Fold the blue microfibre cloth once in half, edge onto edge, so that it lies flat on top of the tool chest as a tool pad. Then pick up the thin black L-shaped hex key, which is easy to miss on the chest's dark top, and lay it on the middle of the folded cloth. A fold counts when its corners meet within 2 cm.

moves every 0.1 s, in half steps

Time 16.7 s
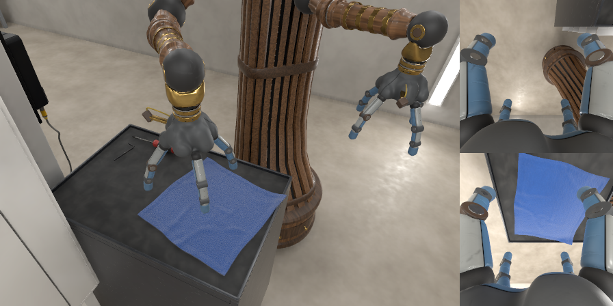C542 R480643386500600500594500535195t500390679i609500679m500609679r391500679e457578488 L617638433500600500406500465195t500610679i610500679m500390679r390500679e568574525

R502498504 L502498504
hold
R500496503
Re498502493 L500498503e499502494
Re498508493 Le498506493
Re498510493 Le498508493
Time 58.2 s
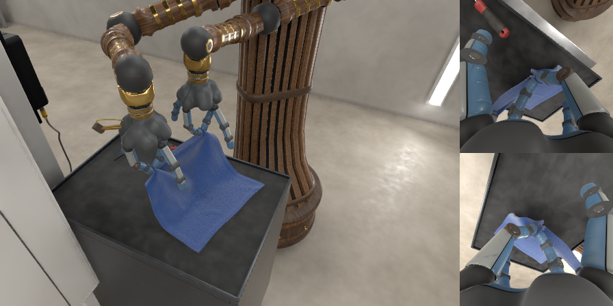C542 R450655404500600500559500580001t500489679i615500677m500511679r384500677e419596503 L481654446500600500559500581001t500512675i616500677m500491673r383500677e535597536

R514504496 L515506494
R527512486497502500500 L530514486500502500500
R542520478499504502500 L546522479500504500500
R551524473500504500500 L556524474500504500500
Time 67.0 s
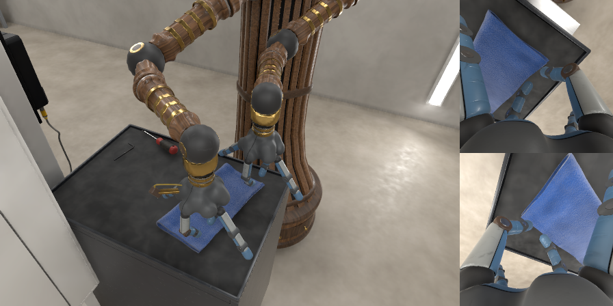C542 R488676371500600499564501577029t500476679i646500658m500525679r354500658e442605466 L526676418500600500563500578030t500525679i644500659m500475679r355500659e550613520

R503470503 L502470504500500500500
R500486503 L500486503
hold
hold
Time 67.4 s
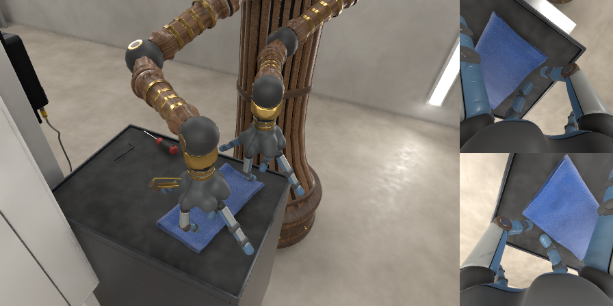C542 R488672371500600499563500577029t500476679i646500658m500525679r354500658e441603465 L526672418500600500563500578030t500525679i644500659m500475679r355500659e550612519

hold
Rt500496501m500503501
Rt500478507m500522506
Rt500457508m500552507
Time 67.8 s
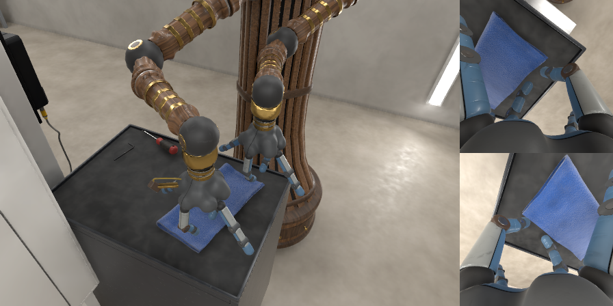C542 R488672371500600499563500577056t500462684i646500658m500537683r354500658e441603465 L526672418500600500563500578030t500525679i644500659m500475679r355500659e550612520

Rt500435503m500568502
Rt500441495m500562494
Rt500461492m500539492
Rt500481493
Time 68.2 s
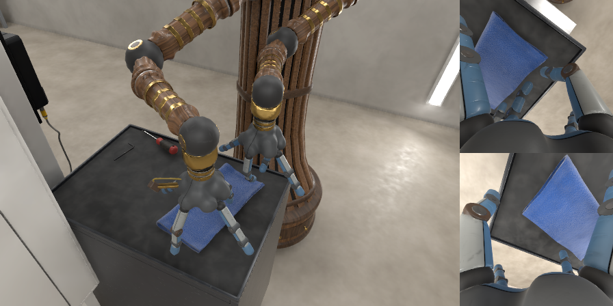C542 R488672371500600499563500577192t500394681i646500658m500606680r354500658e441603465 L526672418500600500563500578030t500525679i644500659m500475679r355500659e550612519

Rt500492497
hold
hold
Rt500501500
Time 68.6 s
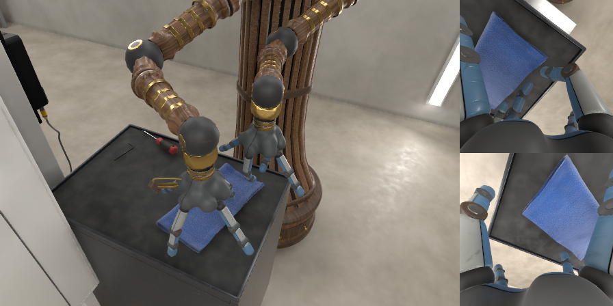C542 R488672371500600499563500577195t500389679i646500658m500609679r354500658e441603465 L526672418500600500563500578030t500525679i644500659m500475679r355500659e550612520

Re501488493
Re493466489
Re490452487
R502496504e490448487
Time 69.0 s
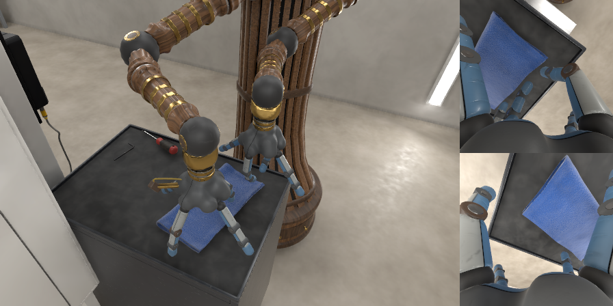C542 R488672371500600500563500577195t500390679i646500658m500609679r354500658e440597464 L526672418500600500563500578030t500525679i644500659m500475679r355500659e550612520

Re492448488
Re495450488
Re498446483
Re501446483
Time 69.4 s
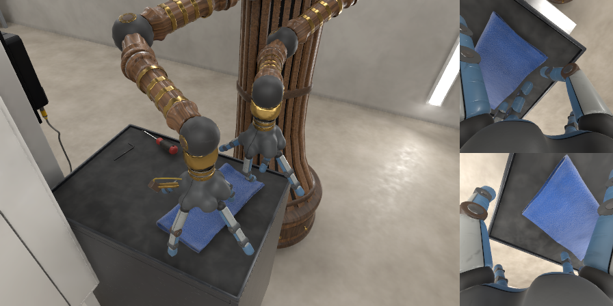C542 R488672371500600499564501577195t500390679i646500658m500609679r354500658e438584461 L526672418500600500563500578030t500525679i644500659m500475679r355500659e550612520

Re504448483
Re506448484
Re507450485
Re510450485
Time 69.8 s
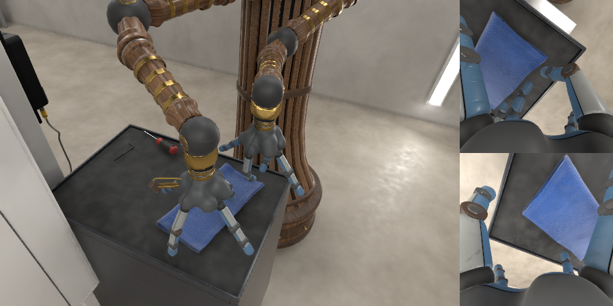C542 R488672371500600499564501577195t500390679i646500658m500609679r354500658e438571459 L526672418500600500563500577030t500525679i644500659m500475679r355500659e550612520

Re515452482 Le503492490
R499496504t500503500m500498500e514456483 L503496503e502494488
R486496520500512500500t500508500m500492500e497470503 L512496505e498498499
R471492541500526500500t500512500m500489500e477486525 L521492509
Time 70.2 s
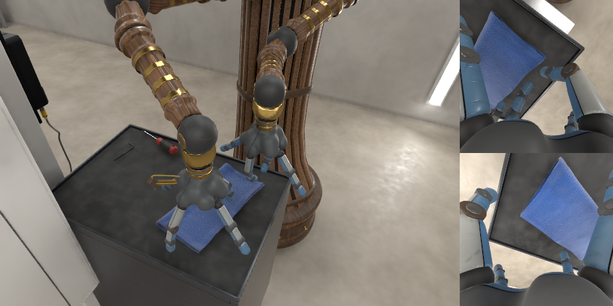C542 R486672374500600499569501573188t500396679i646500658m500604680r354500658e439560457 L528672418499600500563500577030t500525679i644500659m500475679r355500659e549611520

R452492564500538500500t500511500m500490499e458488551 L531490513
R437490578500550500500t500508500m500490499e450484563 L540488515
R434490585501554498500t500505500m500489500e448484571 L544488516
R432488584501554498500t500505500m500488500e453482572 L544484513
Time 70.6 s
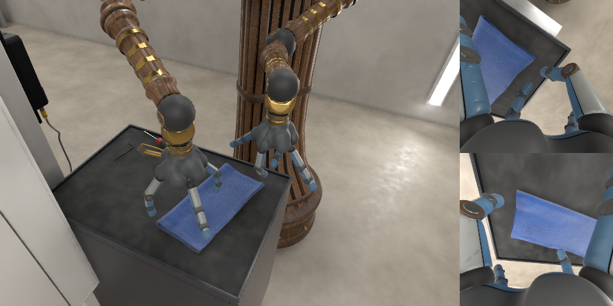C542 R472670391500600499591501542163t500407679i646500658m500590679r354500658e428555472 L536669420499600500563501577030t500525679i644500659m500475679r355500659e549614523

R434496585501554498500t500506500m500488500e455484579 L548490514
R434494583501552498500t500507500m500488500 L545488512
R432494584503550500500t500508500m500488500 L544488513
R434496586503550500500t500508500m500488500e469488578 L544486513
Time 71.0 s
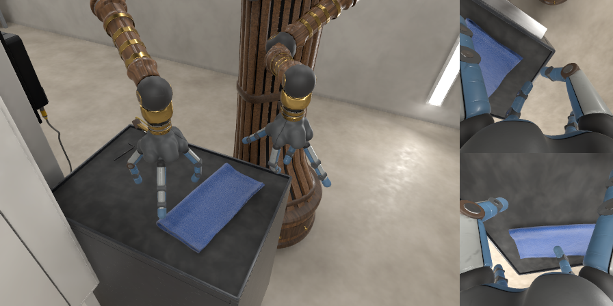C542 R457670410500600500600500502139t500416679i646500658m500575679r354500658e419551491 L546667422499600500563501577030t500525679i644500659m500475679r355500659e550618525

R434496585502550501500t500508500m500488500e477470575 L544488516
R432496584502548501500t500508500m500488500e483466574 L544488513e497496503
R434498586501546498500t500508500m500488500e482480578 L544488513e487482503
R434500583500544500500t500508500m500488500e486480577 L543486515e485476503
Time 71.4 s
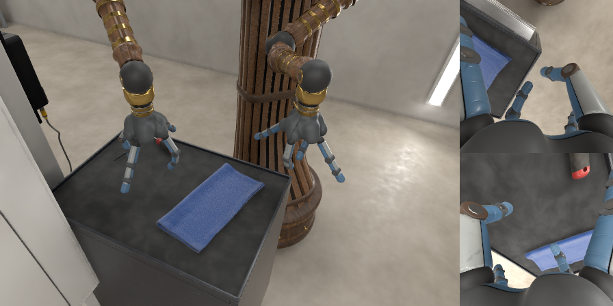C542 R444669426500600500595500468117t500425679i646500658m500562679r354500658e414544510 L555665424499600500563501577030t500525679i644500659m500475679r355500659e549618526

R432508584500538500500t500510500m500488500e502448548 L543486515e483474502
R434512583500530500500t500512500m500488500e517418520 L544488513e483472502
R435518581502522501500t500512500m500488496e522426505 L545488512e484472500
R436524580502516501500t500512500m500488492e517450504 L545488512e484470500
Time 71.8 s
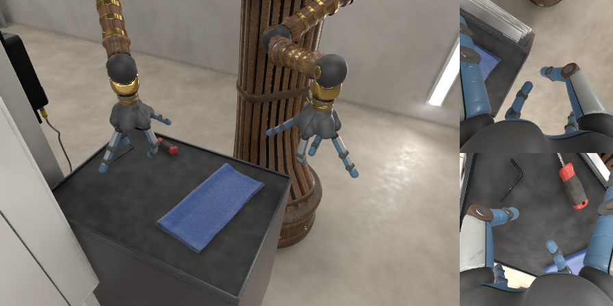C542 R427674447500600500583500445085t500441679i646500658m500546677r354500658e417528518 L566662427499600500563501577030t500525679i644500659m500475679r355500659e546612527

R436530580t500513500m500490490e509470505 L544486513e484468497
R437534578500502500500t500513498m500489488e505486504 L540486515e493480496
R452530564t500513492m500489491e500498503 L532488511e495488496
R468520544t500512488m500489495e498504499 L525492508e495486496
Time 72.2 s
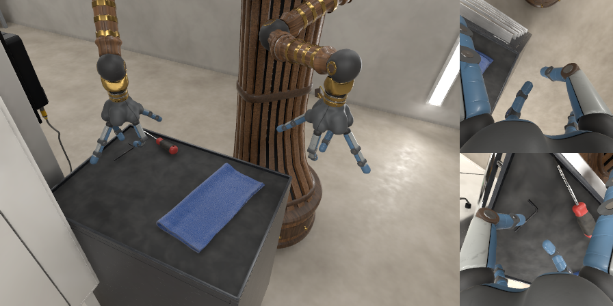C542 R415681462500600499582500443053t500458674i646500658m500531664r354500658e418523520 L573660429499600500563501577030t500525679i644500659m500475679r355500659e543608527

R484508523t500511487m500490499e498506496 L515496504e497490497
Rt500512492m500495500 L506498502e498496499
Rt500509496m500495500
Rt500506499m500496500
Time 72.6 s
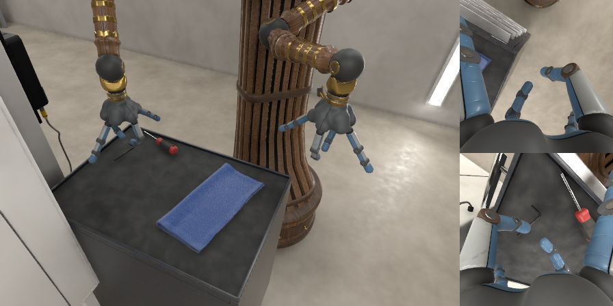C542 R414682463500600500582500443033t500471664i646500658m500524663r354500658e419523520 L575660429499600500563500577030t500525679i644500659m500475679r355500659e543606527

Rt500504499
Rt500504500
Rt500504500
R502500501t500501499m500498498
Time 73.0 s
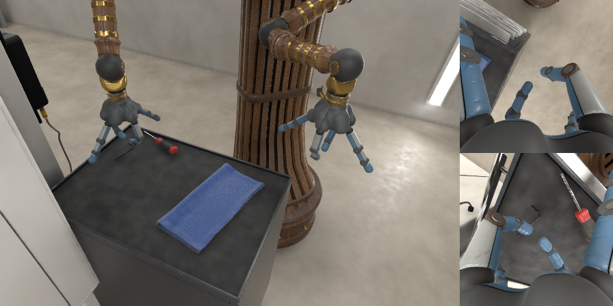C542 R414682463500600500582500443025t500477663i646500658m500521663r354500658e419523520 L574659429500600500563500577030t500525679i644500659m500475679r355500659e543606527

R500516503t500502500m500500499
R499534504500502500500t500502500
R497542503m500501501
R497540500500502500500e483550502
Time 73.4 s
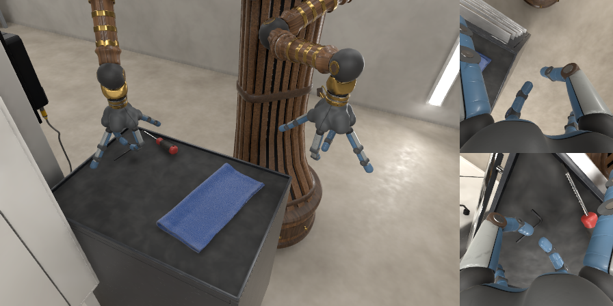C542 R413689463500600500582500442023t500479663i646500658m500521663r354500658e417528518 L575659429500600500563500578030t500525679i644500659m500475679r355500659e543606527

R500530503t500501500e486544504
R499520504e492530501
R500512503e494522498
R502508501e494520501
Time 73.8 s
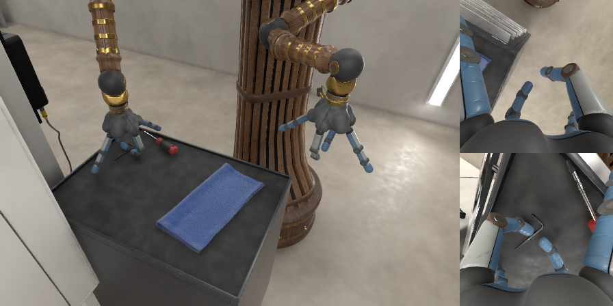C542 R413694463500600500581500442022t500479663i646500658m500521663r354500658e415535519 L575659429500600500563500577030t500525679i644500659m500475679r355500659e543606527

hold
hold
Rt500502500m500498500
Rt500505500m500495500
hold
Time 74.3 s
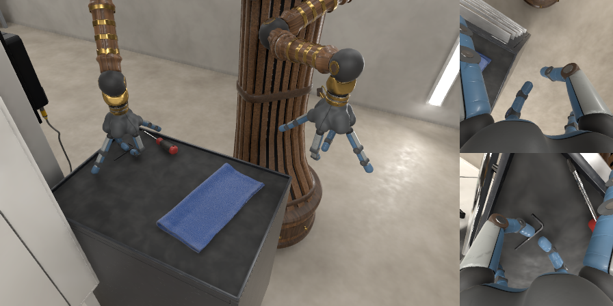C542 R413694463500600500581500442017t500482662i646500658m500519662r354500658e414535519 L575660429500600500563500578030t500525679i644500659m500475679r355500659e543606527

R503498503t500504501m500496501
Rt500504501m500496501
Rt500504500m500496500
Rt500505500m500495500
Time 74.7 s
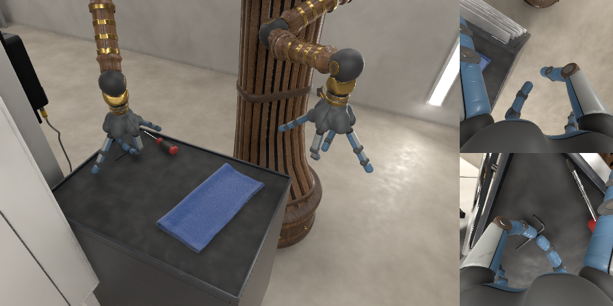C542 R413694463500600500581500442006t500488663i646500658m500513663r354500658e415535519 L575659429500600500563500577030t500525679i644500659m500475679r355500659e543606527

Rt500505500m500495500
R500498503t500504500m500495500
Rt500499500m500498500
Rt500501498i498500501m500498497r501500501
Rt500503497i493500506m500496496r505500504
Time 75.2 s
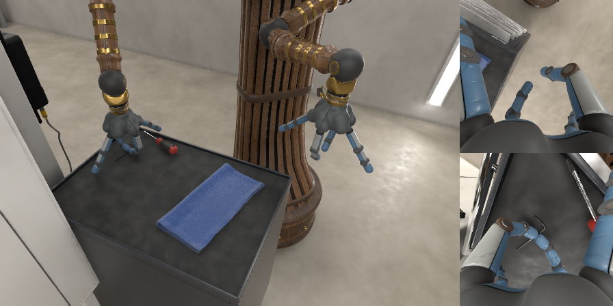C542 R413694463500600500581500442000t500491663i645500658m500509663r354500658e415535519 L575659429500600500563500578030t500525679i644500659m500475679r355500659e543606527

Ri492500506r508500507
Ri492500506r508500506
Ri492500506r508500506
Ri492500506r508500506
